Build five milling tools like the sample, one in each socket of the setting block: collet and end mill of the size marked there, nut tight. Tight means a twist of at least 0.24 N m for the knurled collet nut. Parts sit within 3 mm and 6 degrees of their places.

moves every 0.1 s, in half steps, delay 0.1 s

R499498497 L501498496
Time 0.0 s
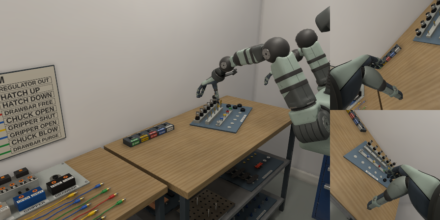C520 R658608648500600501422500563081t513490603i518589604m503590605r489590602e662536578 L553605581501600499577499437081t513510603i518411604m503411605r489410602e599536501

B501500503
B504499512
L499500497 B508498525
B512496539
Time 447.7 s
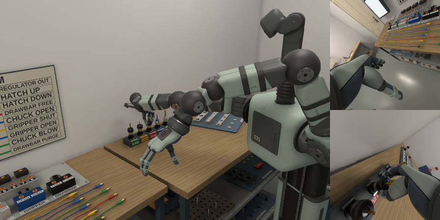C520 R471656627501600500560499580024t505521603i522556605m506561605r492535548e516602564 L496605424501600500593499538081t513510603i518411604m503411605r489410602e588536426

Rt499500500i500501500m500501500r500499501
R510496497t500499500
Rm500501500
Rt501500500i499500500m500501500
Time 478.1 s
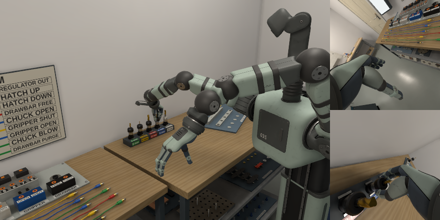C520 R484655638501600501546499589027t512519604i520559605m505558604r491535549e522581568 L506605424501600500591499542081t513510603i518411604m503411605r489410602e598536431

R504498498498526501500t500499500i500501500m500501500
hold
Rt501499500i500501500m500501500
Rt501499500i500501500m500501500
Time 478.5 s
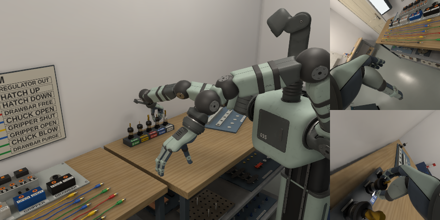C520 R484655638501600500566499575030t511517604i520560606m505560605r491535549e522591570 L506605424501600500591499542081t513510603i518411604m503411605r489410602e598536430

Rt501497500i500503500m500503500
Rt501495500i500506500m500506500r500499502
Rt501496500r500499504
Rt501498500r500499504
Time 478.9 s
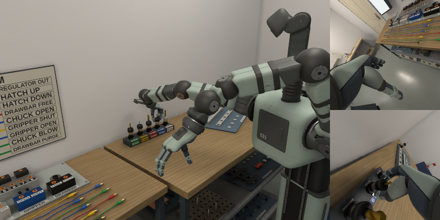C520 R484655638501600500566499575036t512514604i520563606m505563605r491535550e522591571 L506605424501600500591499542081t513510603i518411604m503411605r489410602e598536430

R504498498500488500500r500499503
R504498498501460502500r500500502
R504496498501428502500
R505494497500402500500e522402480
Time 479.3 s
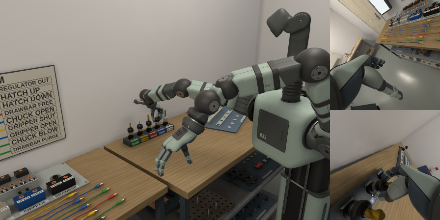C520 R484655639501600500557500582041t512512604i520566606m505566605r491534554e522586569 L506605424501600500591499542081t513510603i518411604m503411605r489410602e598536430

R505496497500386500500
R506498499499382503500
R504498500499380503500
R503500501499380503500e537476547
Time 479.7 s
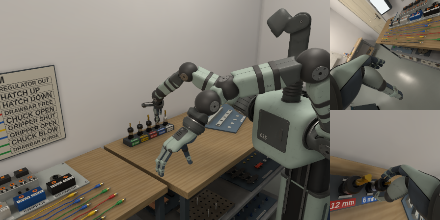C520 R484655638501600501484500599041t512512604i520566606m505566605r491534555e528567568 L506605424501600501591499542081t513510603i518411604m503411605r489410602e598536430

R503500501499382503500
R503498501499380503500
R503498501499384503500
R504498500498392501500
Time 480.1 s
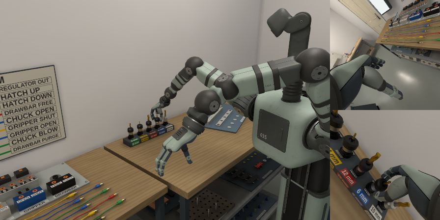C520 R484655639500600501415500552041t512512604i520566606m505566605r491534555e536565580 L506605424501600501591499542081t513510603i518411604m503411605r489410602e598536431

R502498499498400501500t500502500i500498500m500499501
R504500498500414500500t500505500i500495500m500496501e554592587
R504502498501428502500t500505500i500494500m500495500
R503500496501438502500t500505500i500495500m500495500
